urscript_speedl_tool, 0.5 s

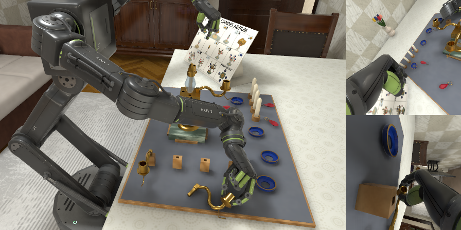R 158 578 490, -50 65 -57, 69 -9 -71, 15, tips 13 33 124, 24 61 125, 7 66 125, -10 42 56, -22 42 51. L 147 333 1114, 0 100 0, -84 0 54, 0, tips 21 -44 80, 17 -48 124, 6 -43 74, -10 -40 66, -22 -39 60. Base. Camera 616, 1 54 84, 100 -1 0

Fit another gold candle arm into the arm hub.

speedl(in_tool([-0.039, 0.007, -0.035, 0.00, 0.00, 0.00]), a=5) # right
rq_move(254) # right
set_thumb([0.000, 0.000, 0.000]) # right
set_index([0.000, 0.000, 0.000]) # right
set_middle([0.000, 0.000, 0.000]) # right
set_ring([0.000, 0.000, 0.000]) # right
set_little([0.000, 0.000, 0.000]) # right
speedl(in_tool([0.001, 0.000, 0.000, 0.00, 0.00, 0.00]), a=5) # left
rq_move(255) # left
set_thumb([0.000, 0.000, 0.000]) # left
set_index([0.000, 0.000, 0.000]) # left
set_middle([0.000, 0.000, 0.000]) # left
set_ring([0.000, 0.000, 0.000]) # left
set_little([0.000, 0.000, 0.000]) # left
set_base([0.000, 0.000, 0.000])
